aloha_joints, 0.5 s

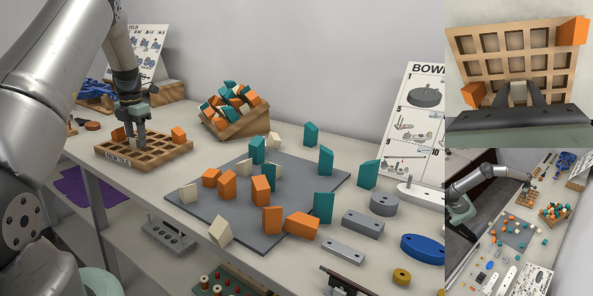R joints 27 56 15 67 -14 59 48, 664 -211 46, 0 0 -100, -86 -51 0, 42. Torso joints 544. Base. Camera -256 -128 406, 85 -34 -41, -38 -92 -4
[0.465, 0.984, 0.262, 1.162, -0.251, 1.030, 0.844, 0.38, 0.544, 0.000, 0.000, 0.000]

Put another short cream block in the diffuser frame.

[0.466, 0.958, 0.263, 1.158, -0.244, 1.060, 0.840, 0.45, 0.544, 0.000, 0.000, 0.000]
